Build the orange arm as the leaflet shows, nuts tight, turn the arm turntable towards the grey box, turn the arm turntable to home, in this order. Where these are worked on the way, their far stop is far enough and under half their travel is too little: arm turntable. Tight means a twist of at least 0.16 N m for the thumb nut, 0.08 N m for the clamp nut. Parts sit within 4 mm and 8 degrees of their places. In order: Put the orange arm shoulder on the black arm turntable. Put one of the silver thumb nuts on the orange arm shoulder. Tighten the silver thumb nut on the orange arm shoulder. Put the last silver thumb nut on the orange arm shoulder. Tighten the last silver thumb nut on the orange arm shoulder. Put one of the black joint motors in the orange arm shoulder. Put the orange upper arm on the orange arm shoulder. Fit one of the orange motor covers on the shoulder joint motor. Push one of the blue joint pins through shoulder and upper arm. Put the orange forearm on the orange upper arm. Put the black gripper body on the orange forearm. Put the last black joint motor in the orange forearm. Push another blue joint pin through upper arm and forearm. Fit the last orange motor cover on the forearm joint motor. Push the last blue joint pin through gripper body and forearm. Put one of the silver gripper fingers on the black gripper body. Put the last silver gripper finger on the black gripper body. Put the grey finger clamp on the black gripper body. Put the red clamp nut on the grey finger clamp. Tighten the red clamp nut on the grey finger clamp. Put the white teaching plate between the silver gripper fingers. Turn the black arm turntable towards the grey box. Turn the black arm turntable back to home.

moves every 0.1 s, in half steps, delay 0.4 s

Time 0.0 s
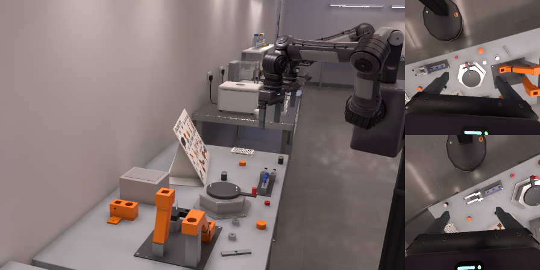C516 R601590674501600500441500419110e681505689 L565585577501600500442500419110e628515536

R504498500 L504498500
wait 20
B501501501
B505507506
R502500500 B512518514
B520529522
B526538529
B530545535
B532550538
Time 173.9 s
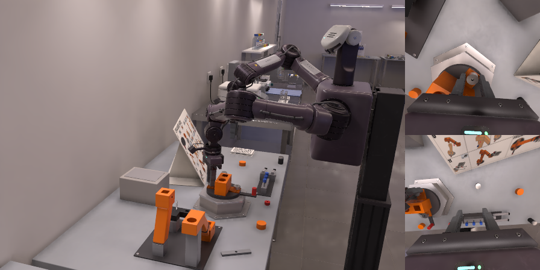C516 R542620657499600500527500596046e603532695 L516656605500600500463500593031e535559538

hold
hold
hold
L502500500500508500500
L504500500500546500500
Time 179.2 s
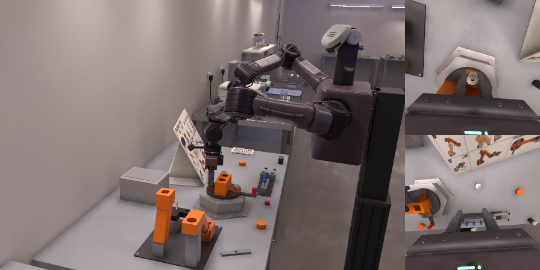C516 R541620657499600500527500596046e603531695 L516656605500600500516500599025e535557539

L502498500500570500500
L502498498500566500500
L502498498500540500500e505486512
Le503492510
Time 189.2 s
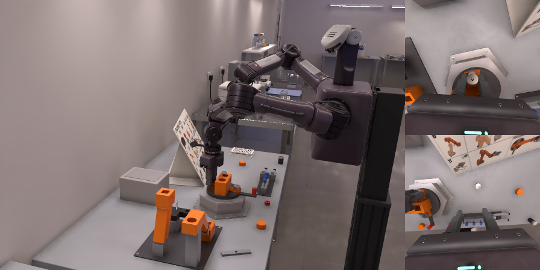C516 R541621657499600500527500596046e603531695 L516656605500600500560500580025e536554540

hold
L502498500500500500515
L502498500500500500506
hold
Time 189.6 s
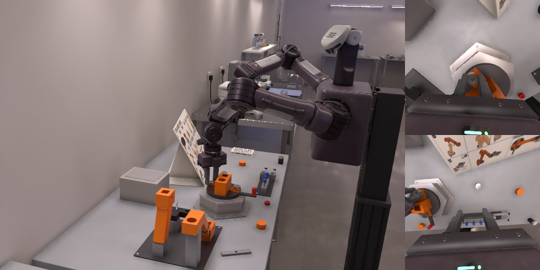C516 R542620657499600500527500596046e603531695 L516656605499600501588500547025e537550542

hold
hold
hold
L502498498500492500500
L502498498500454500500
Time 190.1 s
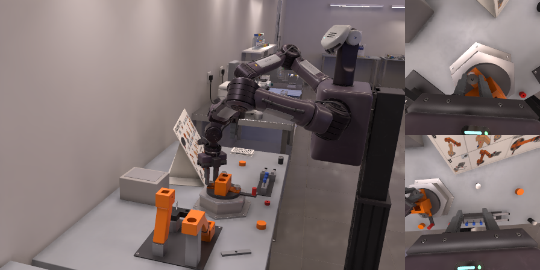C516 R542620657499600500527500596046e603531695 L516656605500600501589500546026e537550542

L502500500500414500500
L502500498500398500500
L502500498500394500500e494522498
L502500498500394500500
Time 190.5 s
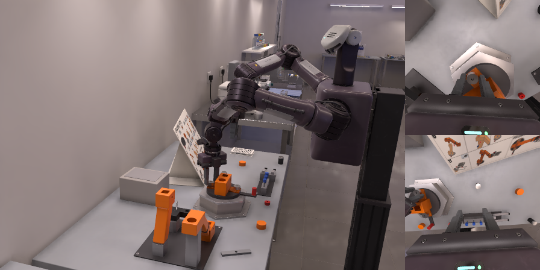C516 R542620657499600500527500596046e603531695 L516656605500600501585500553031e537550542

L502498500500394500500
L502498500500394500500
L502498500500402500500
L502500498500440500500
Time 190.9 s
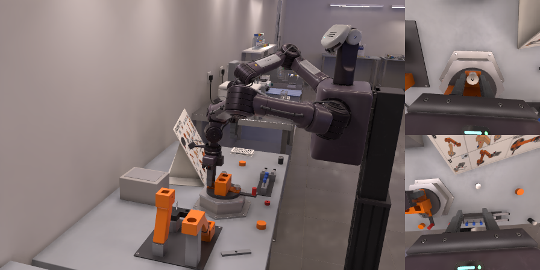C516 R541620657499600500527500596046e603531695 L516656605499600500523500597031e536555539

L502500498500480500500
hold
L502498500500502500489
hold
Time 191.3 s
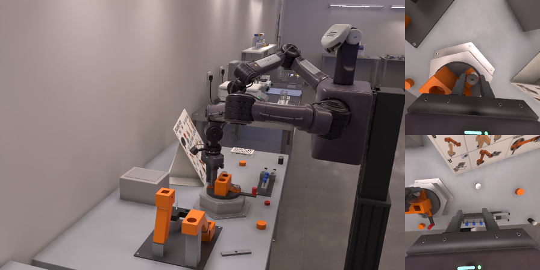C516 R541621657499600500527500596046e603531695 L516656605499600500451500587031e535561538

hold
hold
hold
hold
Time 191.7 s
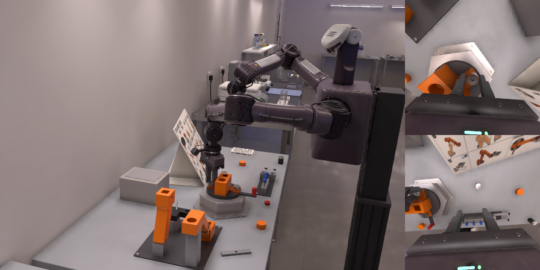C516 R542620657499600500527500596046e603531695 L516656605500600500448500585031e535562537

hold
L502498500500500500493
L502498500500500500504
hold
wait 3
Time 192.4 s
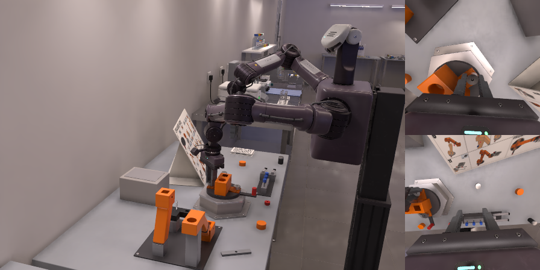C516 R541620657499600500527500596046e603531695 L516656605500600500448500585026e535562537

hold
L502498500500530500500e501488510
L502498500500560500500
L502498500500570502500
L502498500500570502500
L502498498500570500500
L502498498500570500500
L502498498500570502500e503482512
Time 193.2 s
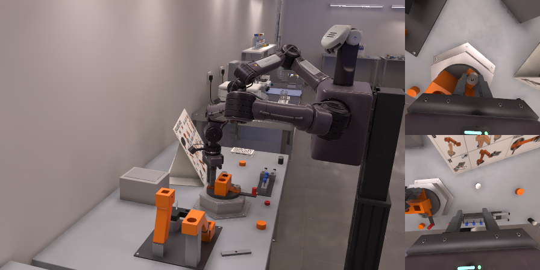C516 R542621657499600500527500596046e603531695 L516656605500600500475500597025e535559538

L502498498500570502500
L502498498500570500500
L502496498500570500500
L502496498500570502500
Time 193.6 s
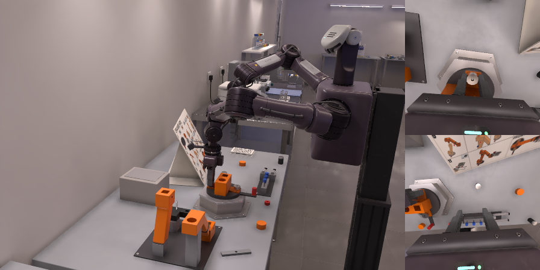C516 R541621657499600500527500596046e603531695 L516656605500600500529500596025e535557539

L502496498500566502500
L502496498498540500500
L502498498500484500500
hold
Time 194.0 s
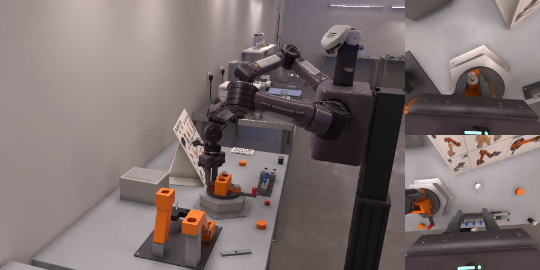C516 R541621657499600500527500596046e603532695 L516656605499600501575500567025e536553541

hold
hold
hold
L502498498500502500500
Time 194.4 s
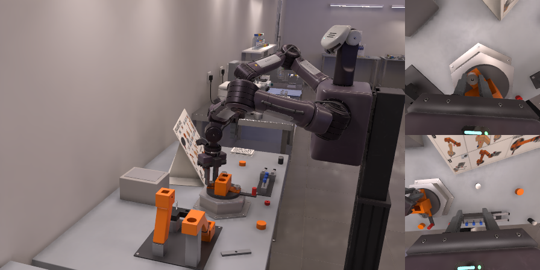C516 R542620657499600500527500596046e603532695 L516656605499600501583500556025e536552541

L502498498500506500500
L502498498500510500500
L502498498500510500500
L502498498500510500500
L502498498500512500500
L502498498500512500500
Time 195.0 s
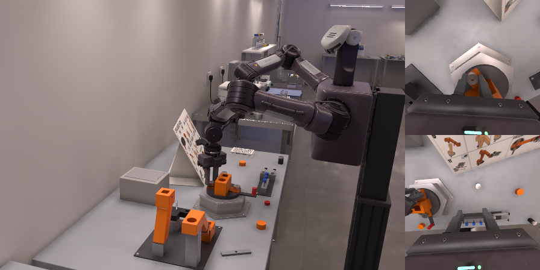C516 R542620657499600500527500596046e603532695 L516656605499600501584500555025e536552541

L502498500500510502500
hold
L502498500500504500500
hold
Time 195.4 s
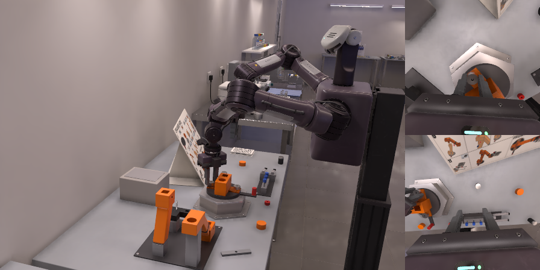C516 R542621657499600500527500596046e603532695 L516656605500600501587500549025e537552541

hold
hold
L502498498500502500514
L502498498500502500509
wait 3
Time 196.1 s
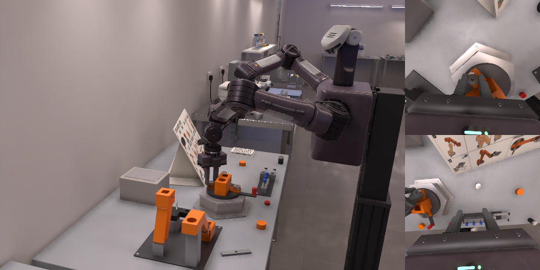C516 R541620657499600500527500596046e603532695 L516656605499600501589500546025e537551541

hold
hold
hold
R502496500 L502496500
R502486500e496490498 L502486500e499486508
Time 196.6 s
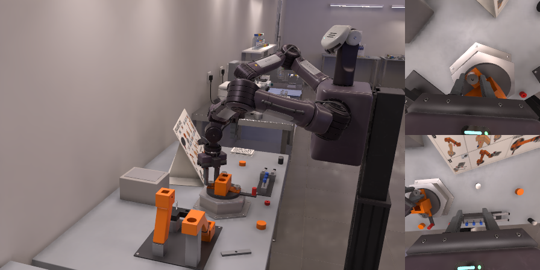C516 R542620657499600500527500596046e603532695 L516656605499600501589500545034e537551541

R502474498e494476498 L502474500e499472508
R504462498e494464498 L504462500e500464506
R504454498e496458496 L504452500e500460504
R502446500e498456496 L502446498e500456502
R502450500e496458496 L502450498e500458502
R502456500e496462498 L502456500e500462506
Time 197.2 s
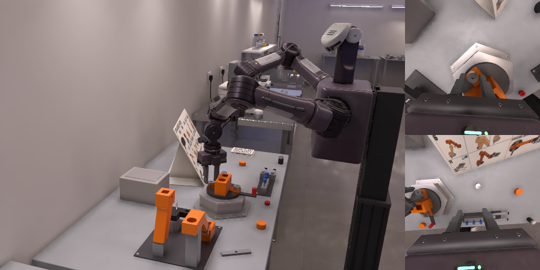C516 R541617657499600500527500596046e603529695 L516653605499600501589500545034e537548541

R502460500e494464498 L502460500e500464506
R504460500e494462498 L502460500e500462506
R504460498e494460498 L502460498e500462506
R504458498e494460496 L502456498e500460504
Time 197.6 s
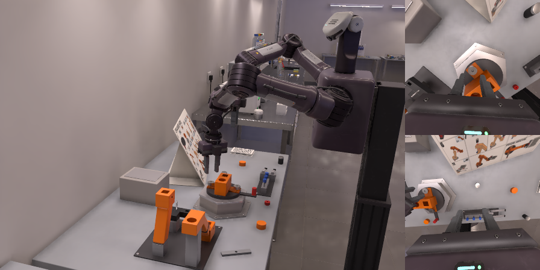C516 R541606657499600500527500596046e604518695 L516642605499600501589500545034e537538541

R504456498e494462496 L504456498e500462504
R502460500e494464498 L504460500e500464506
R502460500e494464498 L502460500e500464506
R502462500e494462496 L500460500e500464506
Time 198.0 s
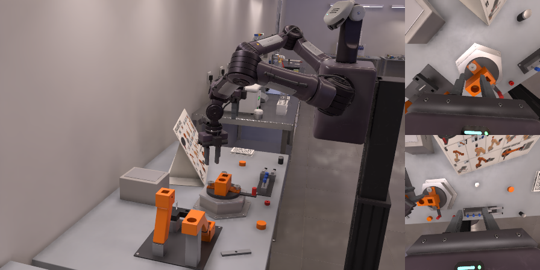C516 R541597657499600500527500596046e604509695 L516633605499600501589500545034e537528541

R502466500e494464498 L502464500e498466506
R504476498e492472499 L504476498e497472508
R504488498e492486497 L502488498
hold
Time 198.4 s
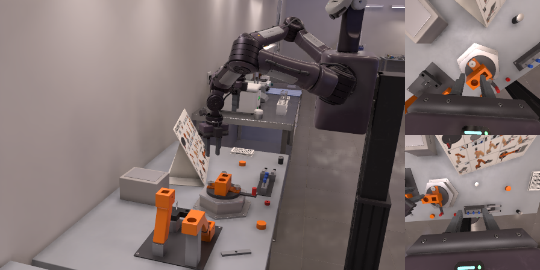C516 R541588657499600500527500596046e604500695 L516624605499600501589500545034e537519541

L502498500
hold
hold
R502502500500504500500 L501496492500494500500
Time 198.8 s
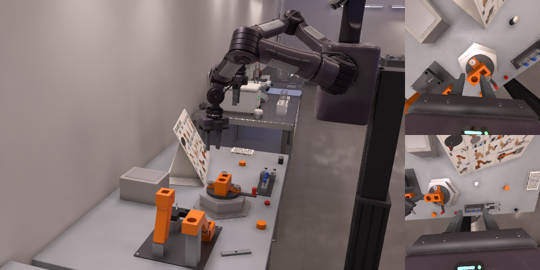C516 R542583657499600500527500596046e603494695 L516619605499600501589500545034e537513541

R502510502500508500500 L495496484500486500505
R502520504498514500500 L490496475500480500500
R502526506498518498500 L486496467500474500500
R499530508498520498500 L485496463500468500500
